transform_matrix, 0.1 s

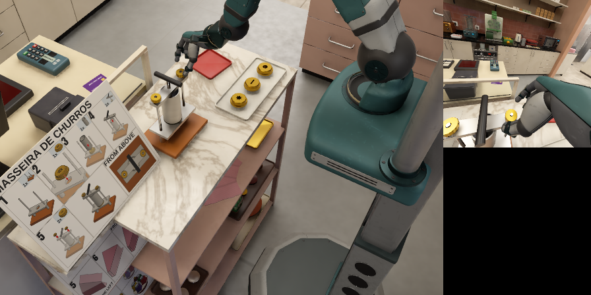R 586 5 242, 26 40 -88, 81 -59 -3, 33, tips 15 14 125, 15 80 125, 6 43 74. Base. Camera -27 812 1135, 32 -53 -78, -86 -51 0
matrix: 0.530 0.808 0.258 0.586 0.705 -0.589 0.396 0.005 0.472 -0.028 -0.881 0.242; gripper: 0.033; thumb: 0.015 0.014 0.125; index: 0.015 0.080 0.125; middle: 0.006 0.043 0.074
base: 0.000 0.000 0.000

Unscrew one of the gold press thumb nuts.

matrix: 0.554 0.755 0.349 0.586 0.617 -0.655 0.437 0.005 0.559 -0.027 -0.829 0.237; thumb: 0.015 0.013 0.125; middle: 0.006 0.044 0.074
